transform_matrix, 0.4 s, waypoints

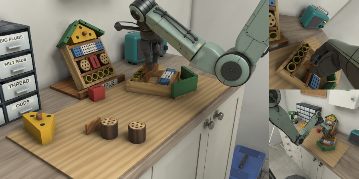R 584 -36 112, -10 -3 -99, 43 -90 -1, 3, tips 19 45 148, 31 66 150, 8 68 150, -13 52 68. Base. Camera -58 805 469, 60 -69 -40, -76 -65 0
matrix: 0.899 0.426 -0.099 0.584 0.425 -0.905 -0.033 -0.036 -0.103 -0.013 -0.995 0.112; gripper: 0.003; thumb: 0.019 0.045 0.148; index: 0.031 0.066 0.150; middle: 0.008 0.068 0.150; ring: -0.013 0.052 0.068
base: 0.000 0.000 0.000

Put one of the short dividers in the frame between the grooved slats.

matrix: 0.912 0.398 -0.096 0.591 0.397 -0.917 -0.037 -0.050 -0.102 -0.004 -0.995 0.094; gripper: 0.000; thumb: 0.021 0.063 0.142; index: 0.029 0.058 0.146; middle: 0.007 0.060 0.146
